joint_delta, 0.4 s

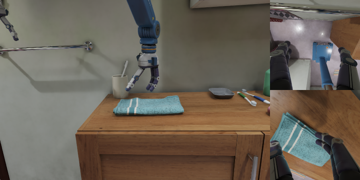R joints 105 23 56 -2 -45 29, 640 -420 72, 5 5 -100, 63 -77 -1, 92, tips 0 -101 130, 12 8 147, -12 9 147. L joints 132 0 66 0 -65 90, 659 225 307, 0 0 -100, 0 -100 0, 126, tips 0 75 145, 12 -74 147, -12 -74 147. Torso joints 822. Camera -153 -452 267, 96 11 -25, 10 -99 -5

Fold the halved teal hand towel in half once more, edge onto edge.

R496464499495480368499t500500501i500500500m500500500
